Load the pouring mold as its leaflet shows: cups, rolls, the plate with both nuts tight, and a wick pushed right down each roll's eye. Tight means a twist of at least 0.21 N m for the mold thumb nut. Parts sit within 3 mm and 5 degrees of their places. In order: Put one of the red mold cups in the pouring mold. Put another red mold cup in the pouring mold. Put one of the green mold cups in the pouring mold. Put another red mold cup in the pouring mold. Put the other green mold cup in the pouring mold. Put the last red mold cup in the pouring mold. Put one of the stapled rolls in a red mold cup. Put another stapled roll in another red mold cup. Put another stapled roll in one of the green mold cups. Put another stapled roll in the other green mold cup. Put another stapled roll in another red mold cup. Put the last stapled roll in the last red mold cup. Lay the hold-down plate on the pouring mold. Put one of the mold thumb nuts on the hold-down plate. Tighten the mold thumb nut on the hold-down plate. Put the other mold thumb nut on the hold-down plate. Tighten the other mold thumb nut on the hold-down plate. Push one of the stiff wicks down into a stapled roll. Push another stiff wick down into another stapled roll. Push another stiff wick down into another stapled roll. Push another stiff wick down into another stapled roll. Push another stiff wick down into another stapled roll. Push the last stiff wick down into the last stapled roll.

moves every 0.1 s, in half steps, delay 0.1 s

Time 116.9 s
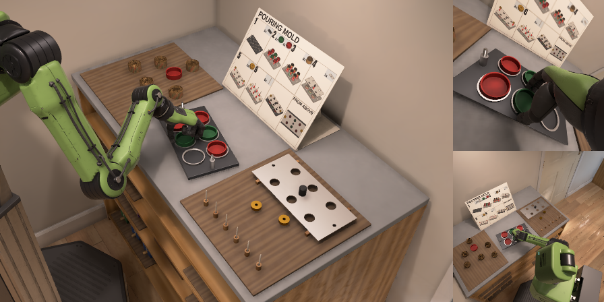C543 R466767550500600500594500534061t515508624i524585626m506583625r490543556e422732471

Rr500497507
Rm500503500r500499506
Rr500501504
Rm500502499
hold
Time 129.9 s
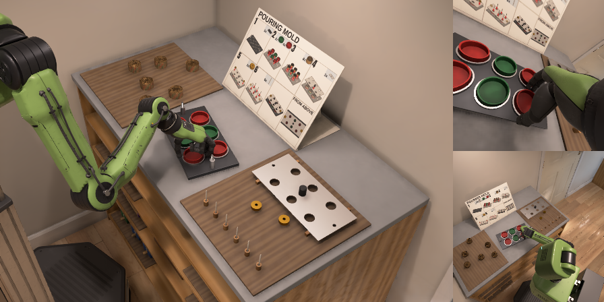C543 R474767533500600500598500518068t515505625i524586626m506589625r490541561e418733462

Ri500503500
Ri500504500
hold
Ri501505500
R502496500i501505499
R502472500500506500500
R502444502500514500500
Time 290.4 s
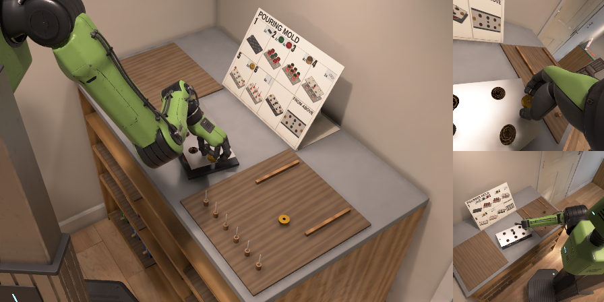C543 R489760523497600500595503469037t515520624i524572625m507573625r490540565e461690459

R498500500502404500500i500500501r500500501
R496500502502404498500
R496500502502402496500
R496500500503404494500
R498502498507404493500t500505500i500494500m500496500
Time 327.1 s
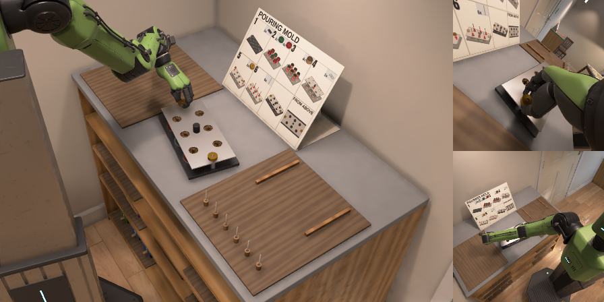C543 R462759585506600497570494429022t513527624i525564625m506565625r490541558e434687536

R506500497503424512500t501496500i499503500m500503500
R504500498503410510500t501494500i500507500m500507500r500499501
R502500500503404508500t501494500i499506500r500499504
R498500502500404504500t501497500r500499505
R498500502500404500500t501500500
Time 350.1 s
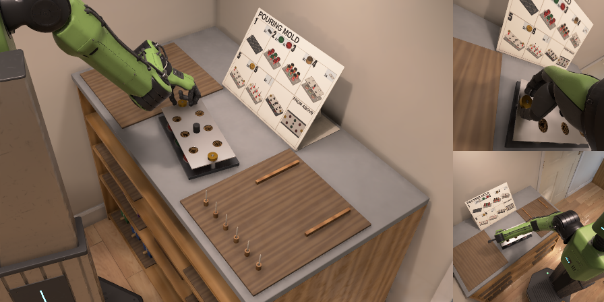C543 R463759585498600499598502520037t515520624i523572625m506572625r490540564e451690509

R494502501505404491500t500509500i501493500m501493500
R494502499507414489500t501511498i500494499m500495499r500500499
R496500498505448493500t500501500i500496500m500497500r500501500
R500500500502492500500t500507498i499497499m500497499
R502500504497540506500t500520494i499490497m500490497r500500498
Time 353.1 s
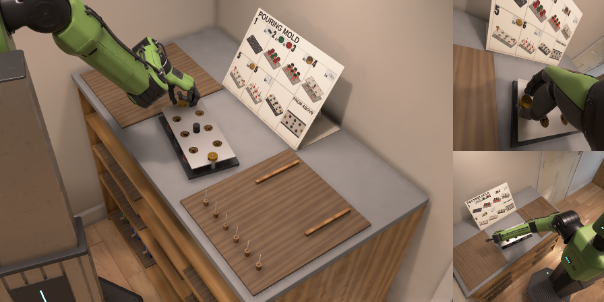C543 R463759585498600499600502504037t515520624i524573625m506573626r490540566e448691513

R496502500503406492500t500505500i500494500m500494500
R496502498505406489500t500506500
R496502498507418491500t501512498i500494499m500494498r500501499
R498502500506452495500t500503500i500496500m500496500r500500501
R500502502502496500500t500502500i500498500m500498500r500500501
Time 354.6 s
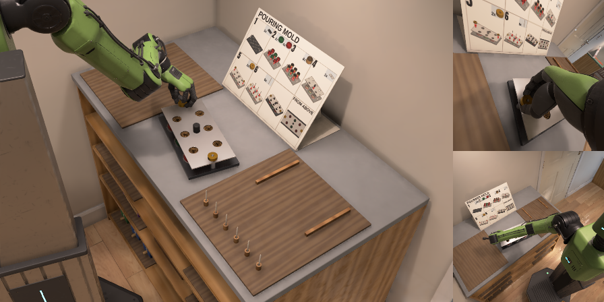C543 R462759585500600500592500461020t515528624i524563625m506565625r490540559e441691523

R498500498495552492500t501508498i500496499m501496498r500500501
R500500498500512498500t500499500i501500500m501500500
R502500498503466506500t500497500i500501499m500501499
R504500498505432510500t500496500i499502500m500502500
R504500498503412512500t500496500i500504500m500504500
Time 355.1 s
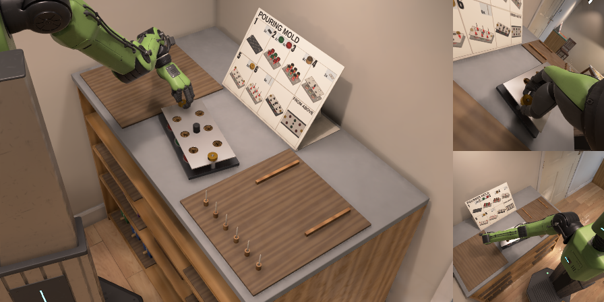C543 R462759585504600498577496436024t515526624i525565625m506567625r490540559e436688533

R502500500501406508500t500494500i500507500m500506500r500500503
R500500502501404506500t500495500i500506500m500504500r500500505
R496500502502404502500t500498500r500500505
R496500502502404498500
R496500500501404494500t500503501i499499501m500498501r500500502
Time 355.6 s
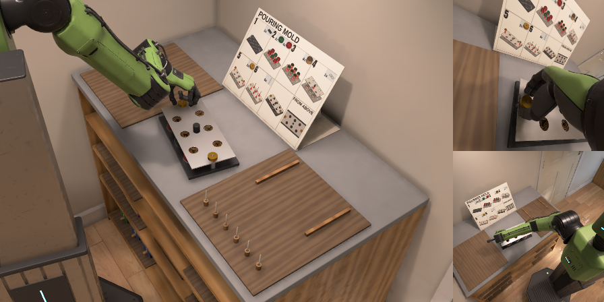C543 R463759585498600500599502515038t515519624i524572625m506572625r490540564e450690510

R496502500505404491500t500511500i499491500m500490500
R496502498507408489500t501507499i499498500m500497499
R496500498505438493500t500502500i500498500m500498500
Rt500499500i500496500m500500501
R500500502498526504500i500496500m500501500
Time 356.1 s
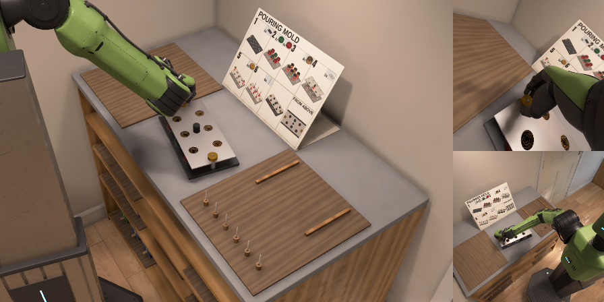C543 R462759585505600504559494581028t516525624i523568625m506567625r490540566e463683497

R502500504495568509500i500495500m500501500
R502500502495592511500t500513497i499496499m500494498r500500499
R502500500497596510500t502528491i499489496m499486495r500500497
R504500498497598506500t504535486i498485494m499482493
R504500498498596502500t504531488m499484493r500500497
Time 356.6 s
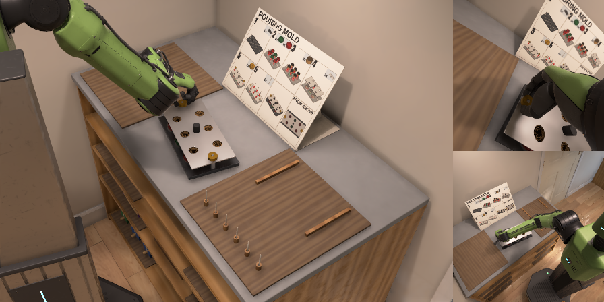C543 R462759586499600500593501537022t515527624i523563625m506566625r490540565e454689506

R504498496498596498500t502526490i498488496m500486494r500500497
R502498496497596494500t502530488i498487495m500485493
R500500496497592490500t502531487i497486495m500484493r500500497
R498500498497588488500t501526491i498489496m499487495
R498498496497564490500t500512497i499495499m499493498r500500499
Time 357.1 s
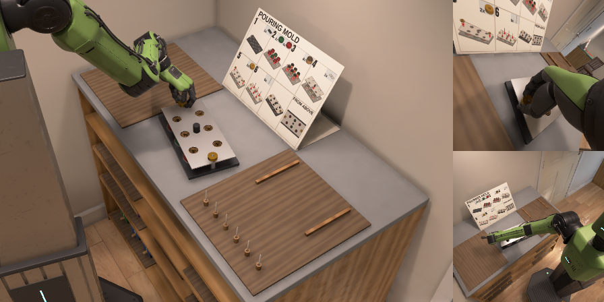C543 R463760585501600500587499451020t516529624i524562624m507565625r490540560e439690527

R498498496497530494500t500499500i501500500m500499500r500500502
Rt500498500i500501500m500501499r500500502
R500500496500498500500t500497500i500502499m500502499
Rt500496500i499503500m500503500
Rt499494500i499507500m500506500r500500502
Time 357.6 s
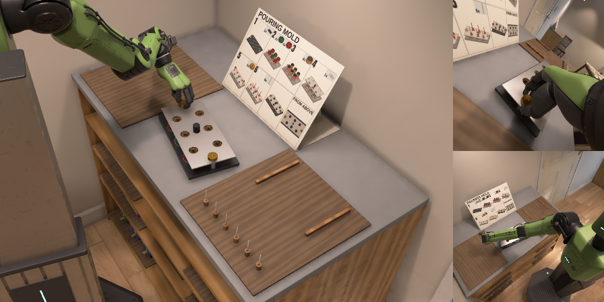C543 R462759585505600497569494428025t517526624i525565625m506567625r490540561e434686536

Rt499494500m500504500r500500503
Rt499497500m500503500r500500504
Rt499500500i500502500
Rr500500502
hold
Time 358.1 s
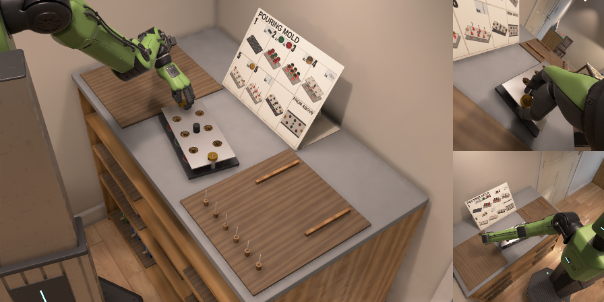C543 R462760585505600497570494429037t516520624i524572625m506572625r490540564e434686536

hold
R502500502503466506500
R504500502503430512500
R504500496503412512500
R502500498503406510500
R500500502503404506500
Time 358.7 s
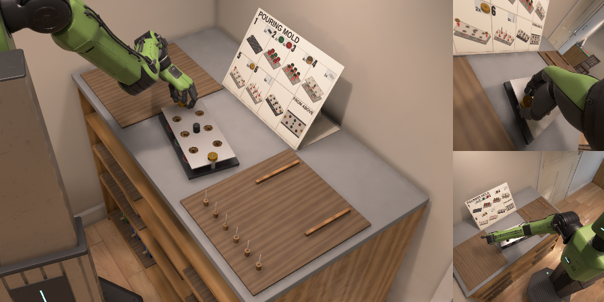C543 R463759585500600500593500463037t515521624i524572625m506573625r490540566e441691523

R496502504500404502500
R496502502500404496500
R496500500503406494500t500502500i500499500m500498500
R496500498505406491500t500510500i500491500m500490500
R496502498507408489500t500506499i499498500m500497499
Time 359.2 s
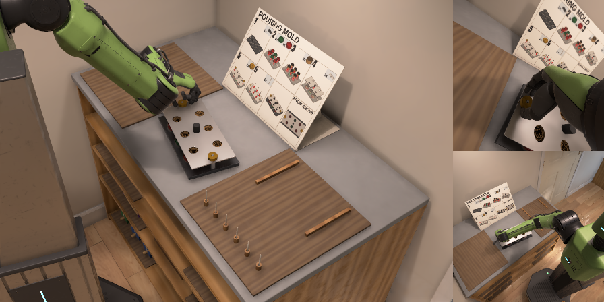C543 R463759586501600500587500548036t515521624i524572625m506572625r490540566e456688504

R496502498505436491500t501518495i499492498m500492497r500500498
R500502500502478498500t502530489i498489496m499490495r500500497
R504502504498528504500t503534485i498485495m499486494
R507502505495570511500t503534486i498486496m499485494r500500497
R507500505495592511500t503535485i498486496m500485494r500500497
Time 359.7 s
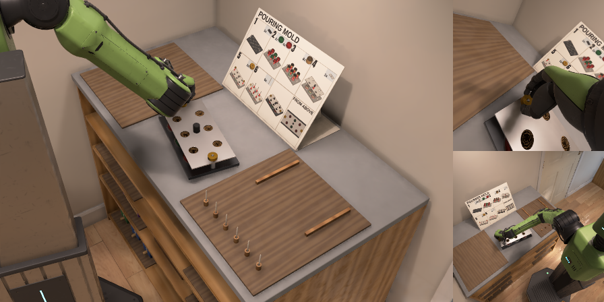C543 R462759585504600503563495578021t517528623i523564624m505565623r490540563e462684498

R508500503497600510500t501533486m500484494
R508502499499600506500r500501497
R506502497498600502500t501534485i499488496
R504502496498600498500
R502502496497598494500t501534485i499489496m500486494r500501498
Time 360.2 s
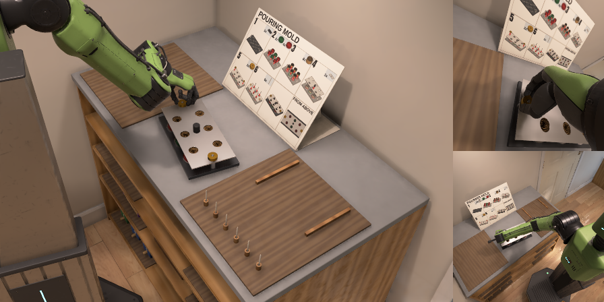C543 R462759586497600501600503503019t517529624i523562624m505565623r490541559e448691513

R500502496497594490500
R500502496495588489500t500532486i498490497r500501498
R498500496495564490500t500517495i499495499m500492498r500500499
R498500496497532494500t500499500i500499500m500499500r500499501
R499502494500488502500t500498500i500500499m500500499
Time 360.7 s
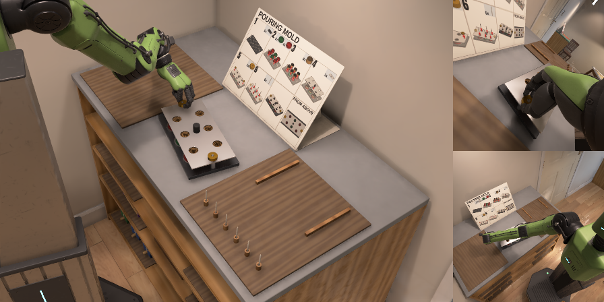C543 R463759586505600498572495431020t517530623i524563624m505566624r490542556e435687535

R501502494503448508500t500497500i500502499m500502499
R502500496503420512500t500497500i500503500m500503500
R502500500503408512500t498494500i500506501m500506501r500500502
R500500502503402508500t497495500i500506501m501504501r500499505
R498500504500400504500t496495500i500505501r500499506
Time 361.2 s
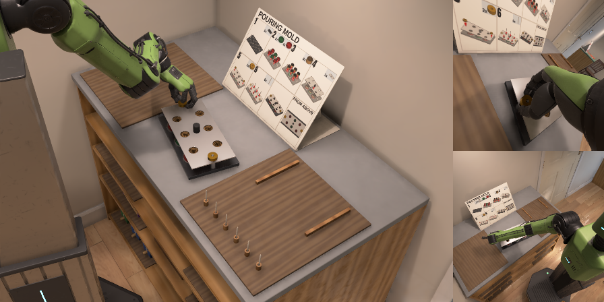C543 R463759585499600500595501469030t518523624i524567624m505570624r490541558e442691521

R496500504502402500500t498499501m501501501r500499505
R496500502502402496500i500502501r500500503
R494500501503402492500t500507500i500496500m500495500r500500502
R494500501507402489500t500511500m500490500
R494500499507418491500t500506500i500494500m500495500r500500501
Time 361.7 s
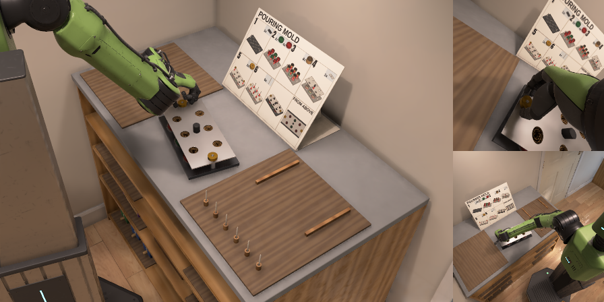C543 R463760585502600500583499555035t515521625i524572626m506571625r490540565e457687503

R496500498506454495500t499500500i500495500m500495500
R498500502500500500500i500495500
R500500504497548506500t500513497i499496499m500495498r500500499
R502500502495580511500t503529491i498491497m500490496r500500497
R502498502497594510500t506541483i497485494m499484493
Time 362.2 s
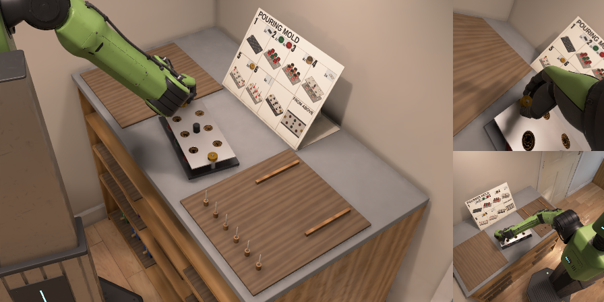C543 R463760585504600502569496572025t514524625i524563625m506563625r490540566e460685499

R502498502497596508500i498485494m499485493r500500497
R502498502498596504500t506537485i498484494m499484493r500500497
R502498502498596500500t505534486i498485494m500485493
R500498502500596496500t505531488i498487495m500487494r500500497
R500498502499596492500t504529490i498490497m500489496r500501497
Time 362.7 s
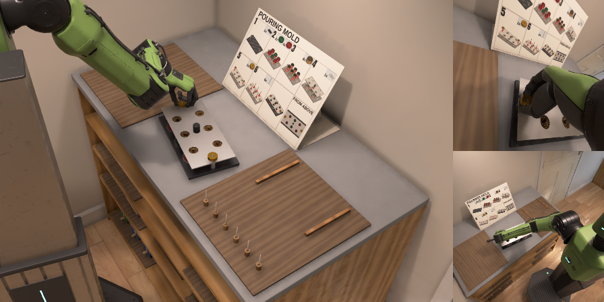C543 R463760585498600500600502493021t514527624i524562624m506563624r490540561e446691515

R498498502497590490500t504526491i498491497m499490496
R498498502497580488500t503519495i498493498m499492497
R498498502497550492500t501506499i500497499m500497499r500499501
Rt500499500i500499499m501500499
Rt500497500i500500499m501501499
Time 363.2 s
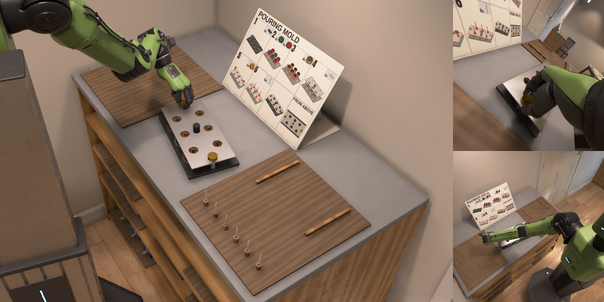C543 R462760585505600497570494429022t514528624i524565625m506565625r490541558e434686536

Rt501496500i500502500m500501499
Rt501495500i500503500m500503500
Rt501494500i500508500m500507500r500500503
Rt500496500i499507500m500507500r500500505
Rt500499500i499504501m500504500r500500505
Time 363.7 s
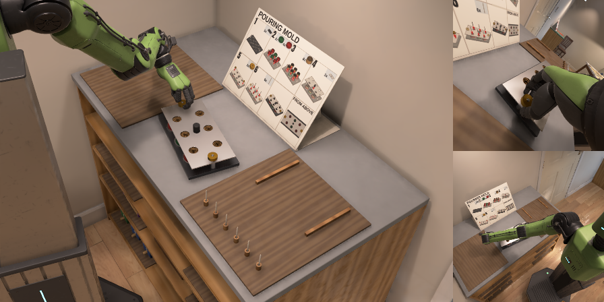C543 R462760585505600497570494429032t515521624i524569625m507569625r490540560e434686537

R502500498500494500500r500500504
R504500498503464506500
R504500500503432510500
R502500498503414512500
R500500500503408510500
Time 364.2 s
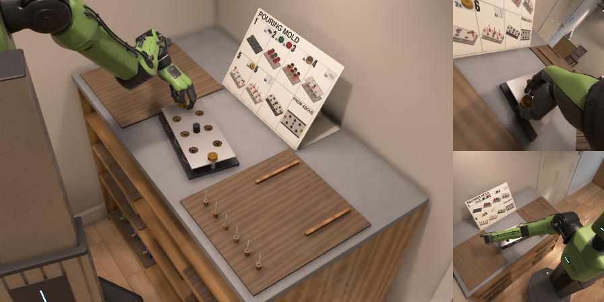C543 R463760585502600499586498448038t515520624i524573626m507573625r490540566e438690528

R500500502503406506500
R496500504500404502500
R496500502502404498500
R496502500503404494500t500503500i500497500m500498501
R496502500505406491500t500505500i500494500m500496501
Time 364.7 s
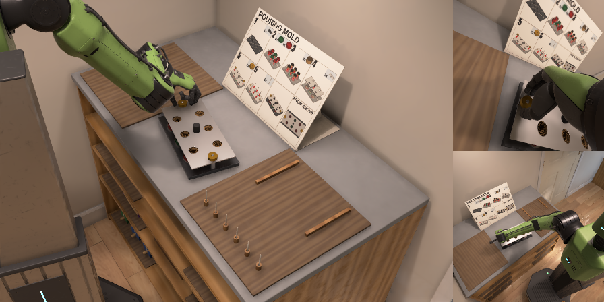C543 R463759585499600499595501533038t515520624i523573626m507573625r490540566e453689507

R496502500507408489500t500505500i500494500m500495500
R496502498505438491500t500505500i500494500m500494500
Rt500502499i500498499m500498499
R502502502498528504500t501512497i499494498m500495498r500500499
R504500504495570509500t502523492i499490496m499490495r500500497
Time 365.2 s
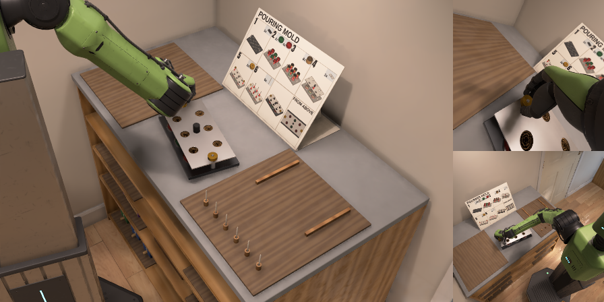C543 R462759585505600504557494582026t515525625i524565626m506567626r490540566e463683497

R504500504495590511500t504533487i498485495m499486494
R504500504497596510500t505535486i498485495m499487495r500500497
R504498502499598506500t505535486i498484495m500486495r500500497
R504498500498598502500t505533487i498485495m500488495
R502498500498600498500t505530489i498487496m500489496r500500497
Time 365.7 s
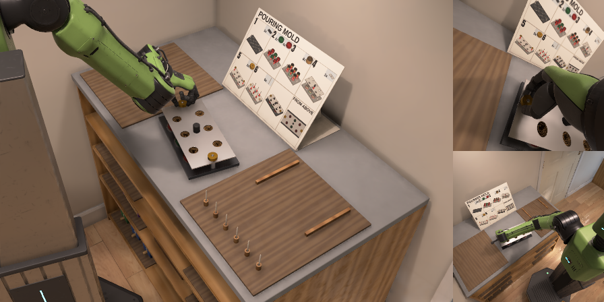C543 R462760585498600500598502521021t514527624i524562624m506564624r490540562e451690509

R500500500497598494500t505524492i498491497m500492497r500501497
R500500500497594490500t505518494i498494498m500495498
R498500500497590488500t505514496i498495499m500497499r500501498
R498498500497568488500t502507498i499497499m500498499r500500499
R498498500497534494500t499500500i500499500m500499500r500499501
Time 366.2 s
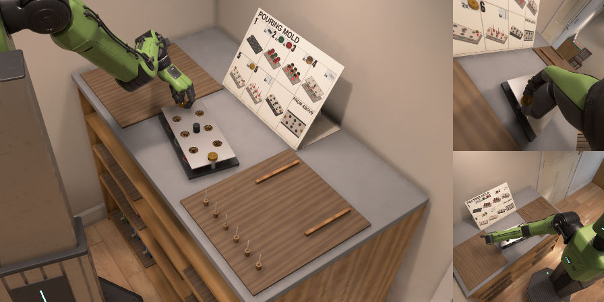C543 R463760585503600499580497440022t514527624i524563625m506565624r490541558e436688531

Rt499498500i501500499m500500499
Rt500497500i500501499m500501499
Rt501496500i500503500m500503500
Rt501494500i500507500m500506500r500500502
R500500500t501496501i500507501m500505501r500500505
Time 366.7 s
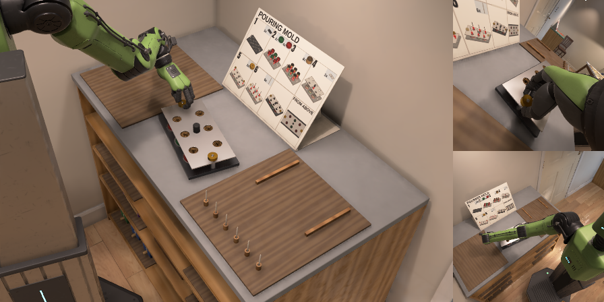C543 R463760585505600497570495429027t513524624i524566625m506567624r490540559e434686536

R502500498500482504500t501498501r500500505
R504500498503448508500m500501501r500500505
R504500498503422512500
R502500498503408510500
R500500502503406508500
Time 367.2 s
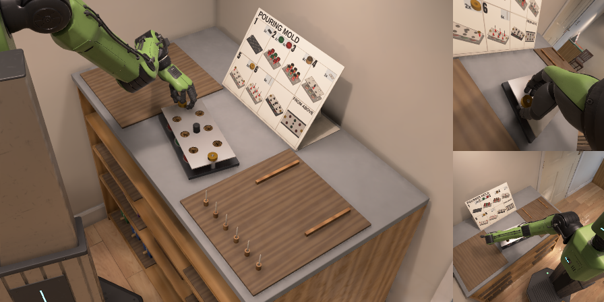C543 R463760585502600499585498448037t514520625i524573625m506573625r490540565e440690526

R498500502500404504500
R496500504500404498500
R496502502502404496500
R496502500503406494500t501507500i500494500m500495500
R496502498505406489500
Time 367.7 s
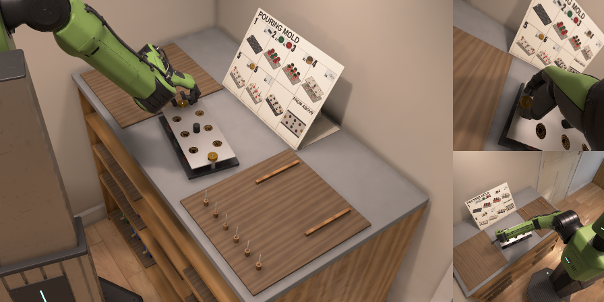C543 R463759586500600499591501541037t514520625i524573625m506573625r490540566e454689505

R496502498507420491500i499494500m500495500
R498502498506456495500t500502500i499498500m500498500
R502502502500502502500t500508498i499497499m500498499
R502502504497550506500t501518495i499493498m500494498r500501498
R504500504495582511500t502526491i499489496m499490496r500500497
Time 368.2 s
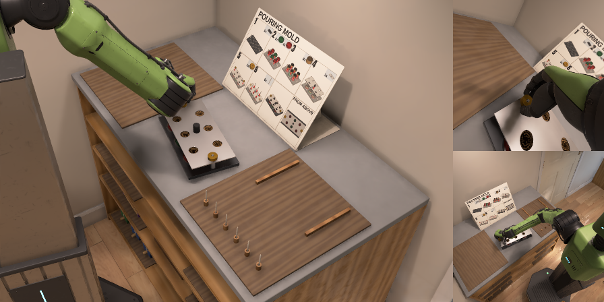C543 R462760585505600503560494580026t515525625i523566625m506567625r490540566e462684497

R504500504495596511500t503526491i499489497m499490496r500500497
R504500504497598508500t504526491i499488497m499490496r500500497
R506498501498598504500i498490497r500500497
R504498500498600500500t506523492i498491497m500491497
R502498498498600496500t507520494i498494498m500493498r500501497
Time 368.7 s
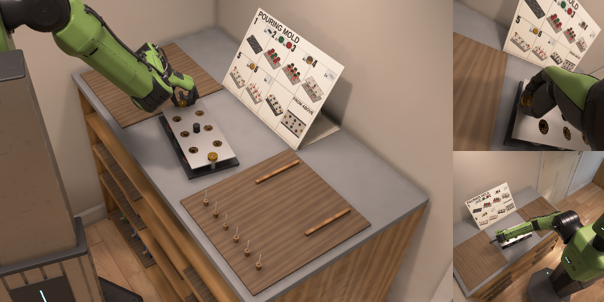C543 R462760585497600500599503512021t512528624i524563625m505565624r490540561e449691511

R502498498497598492500t508518495i499495498m500494498
R500498496497594488500t510516496i499496499m500495498r500501497
R498498496495582489500t506511498i499497500m500496499r500500499
R498498496497548492500t499503500i500499500m500499500r500500501
Rt497499500i500500499m500501500
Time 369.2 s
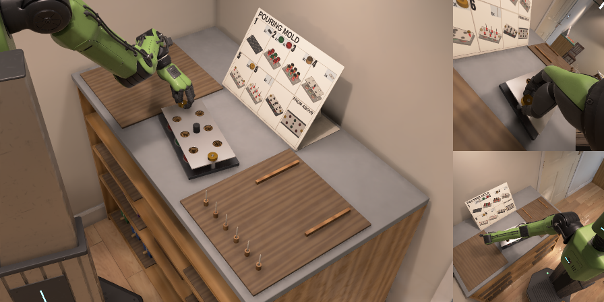C543 R462760585504600498575496434022t512528624i524564625m506566625r490541557e435687534

Rt497497499i500501499m500501499
Rt498497499i500503499m500503499
Rt499496499i500504500m500504500
R498500500500500500500t503495501i500506501m500504501r500499504
R500500502500492502500t504497501i500505501r500499505
